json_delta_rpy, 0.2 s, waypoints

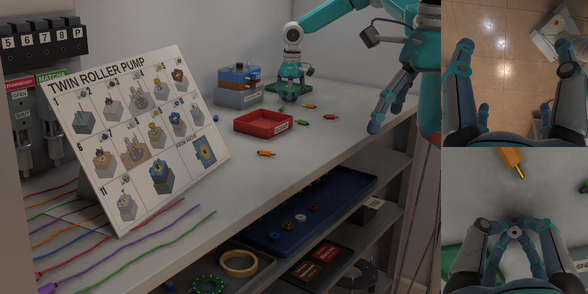R 269 -685 14, -1 0 -100, 94 -34 -1, 14, tips 0 -14 122, 14 0 122, 0 14 122, -14 0 122. L 418 280 266, 0 0 -100, 0 -100 0, 126, tips 0 73 123, 73 0 123, 0 -73 123, -73 0 123. Base. Camera 809 845 484, -18 -91 -37, -98 19 1

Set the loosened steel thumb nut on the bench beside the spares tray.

{"right": {"position": {"x": 0.6, "y": 0.0, "z": -2.2}, "rotation": {"roll": -0.1, "pitch": 0.0, "yaw": 0.1}, "grip": 0.04, "thumb": {"thumb_x": 0.0, "thumb_y": 1.9, "thumb_z": -1.0}, "index": {"index_x": -3.0, "index_y": 0.0, "index_z": -1.5}, "middle": {"middle_x": 0.0, "middle_y": -2.6, "middle_z": -1.5}, "ring": {"ring_x": 2.4, "ring_y": 0.0, "ring_z": -1.4}}, "left": {"position": {"x": 0.0, "y": 0.0, "z": -0.1}, "rotation": {"roll": 0.0, "pitch": 0.1, "yaw": 0.0}}}
